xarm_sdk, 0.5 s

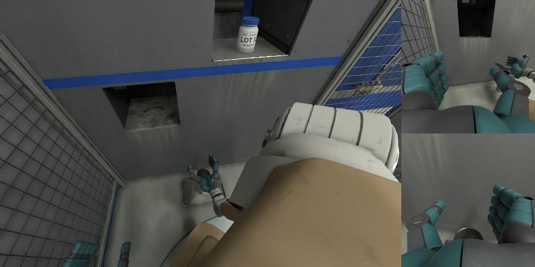R 397 -455 318, 85 -53 -1, -53 -85 0, 114, tips 0 -71 181, 43 68 184, 14 68 184, -14 68 184, -43 68 184. L 420 79 476, 57 -82 3, -82 -57 -1, 108, tips 0 69 180, 43 -65 183, 14 -65 183, -14 -65 183, -43 -65 183. Camera 131 -65 1115, 38 -55 -74, -82 -57 0
right.set_servo_cartesian([397.0, -455.2, 317.8, -179.0, -89.5, -32.9])
right.set_gripper_position(618)
right.move_thumb(0.0, -71.3, 180.6)
right.move_index(42.7, 68.1, 183.8)
right.move_middle(14.2, 68.1, 183.8)
right.move_ring(-14.2, 68.1, 183.8)
right.move_little(-42.7, 68.1, 183.8)
left.set_servo_cartesian([419.5, 78.7, 476.4, -10.1, -88.3, 135.0])
left.set_gripper_position(589)
left.move_thumb(0.0, 68.8, 180.4)
left.move_index(42.7, -65.4, 183.2)
left.move_middle(14.2, -65.4, 183.2)
left.move_ring(-14.2, -65.4, 183.2)
left.move_little(-42.7, -65.4, 183.2)

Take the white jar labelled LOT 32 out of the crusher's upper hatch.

right.set_servo_cartesian([396.2, -455.5, 366.8, -180.2, -89.5, -31.7])
right.set_gripper_position(623)
right.move_thumb(0.0, -72.6, 180.5)
right.move_index(42.7, 69.2, 183.6)
right.move_middle(14.2, 69.2, 183.6)
right.move_ring(-14.2, 69.2, 183.6)
right.move_little(-42.7, 69.2, 183.6)
left.set_servo_cartesian([419.6, 79.2, 525.5, -10.2, -88.4, 135.1])
left.set_gripper_position(592)
left.move_index(42.7, -65.5, 183.1)
left.move_middle(14.2, -65.5, 183.1)
left.move_ring(-14.2, -65.5, 183.1)
left.move_little(-42.7, -65.5, 183.1)
